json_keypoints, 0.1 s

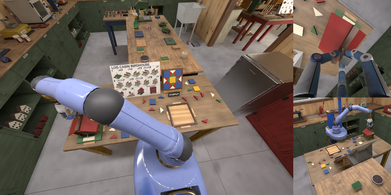R 323 521 236, 0 10 -99, 1 99 10, 20, tips 0 -17 146, 16 9 147, -16 9 147. Base. Head -8 55. Camera 11 140 771, 57 -8 -82, -14 -99 0
{"arm": {"points": [322.1, 509.3, 355.4, 322.5, 501.6, 234.0, 322.8, 541.3, 238.1], "thumb": [0.0, -17.1, 146.4], "index": [16.0, 8.6, 146.8], "middle": [-16.3, 8.7, 147.0]}, "base": [0.0, 0.0, 0.000], "head": [-0.140, 0.961]}

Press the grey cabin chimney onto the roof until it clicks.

{"arm": {"points": [323.1, 516.1, 344.5, 322.5, 508.5, 224.1, 322.7, 533.5, 225.1], "thumb": [0.0, -16.5, 146.6], "index": [-4.0, 6.6, 137.8], "middle": [3.8, 5.7, 137.9]}, "head": [-0.141, 0.960]}
